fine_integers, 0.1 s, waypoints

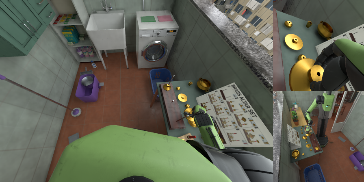R 366 -374 197, -1 -12 -99, 89 -45 4, 31, tips 15 25 124, 24 71 125, 6 71 125, -10 43 56. Base. Camera 114 11 884, 47 9 -88, 18 -98 0
36555,-37382,19723,25902,15986,-1114,3062,1481,2548,12391,2417,7082,12527,572,7137,12488,-987,4272,5560,0,0,0

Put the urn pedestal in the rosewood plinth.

41620,-31750,20307,24582,17881,-1164,1607,1829,5465,11371,2178,5442,12094,563,5745,11991,-982,4192,5607,0,-1,2
